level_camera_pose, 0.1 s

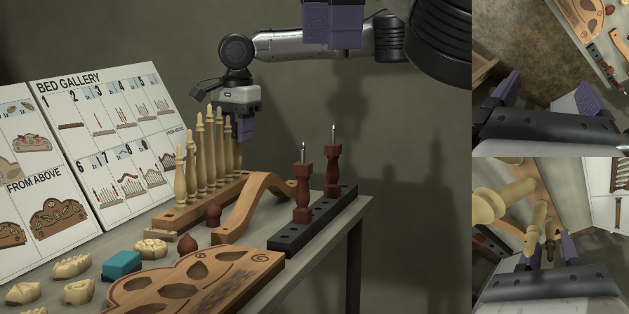R -1 292 1499, 0 100 0, -77 0 64, 36. L 115 55 909, 0 100 0, -19 0 98, 94. Base. Camera 419, 0 22 98, 100 1 0
R500573625500600500423500564036 L529514477500600500481500598094 B500500500

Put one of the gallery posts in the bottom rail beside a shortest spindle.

R500564624
